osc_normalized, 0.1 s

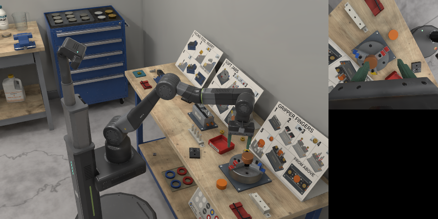R 415 -548 1108, 0 0 -100, -76 65 0, 75. Base. Camera -579 -1442 2168, 45 69 -56, 84 -54 1

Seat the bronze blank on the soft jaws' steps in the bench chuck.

[-0.032, 0.006, 0.001, 0.000, 0.000, 0.000, -0.35, 0.000, 0.000, 0.000]
